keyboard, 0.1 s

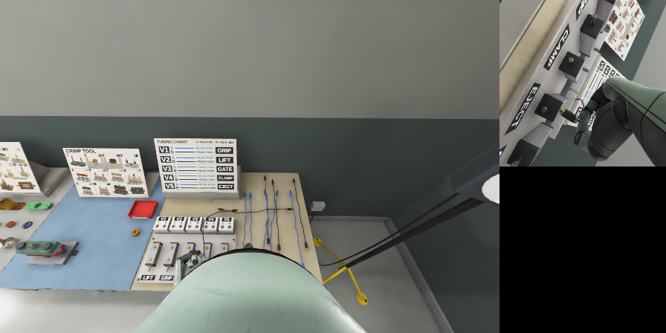R -195 808 200, 69 22 69, -70 -1 71, 0, tips 22 47 129, 25 62 131, 8 54 76, -13 52 67. Base. Head 0 49. Camera 903, 0 75 66, 100 0 0

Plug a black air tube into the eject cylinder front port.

> a1 s2
